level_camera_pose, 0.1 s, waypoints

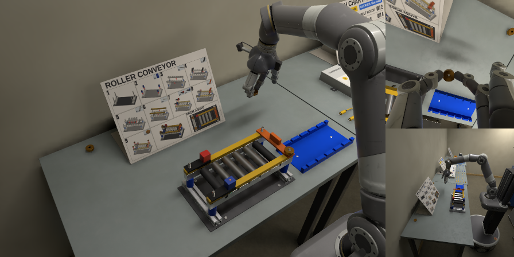R 216 656 931, -8 99 12, 64 -5 77, 24, tips 0 -27 176, 30 103 173, 0 20 178, -30 99 175. Base. Camera 1635, -1 67 74, 100 1 0
R554664483492599512564495577024t500500500i500500500m500500500r500500500 B500500500

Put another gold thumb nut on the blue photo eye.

R551662473489599508537497593010t500509497i500505497m500486495
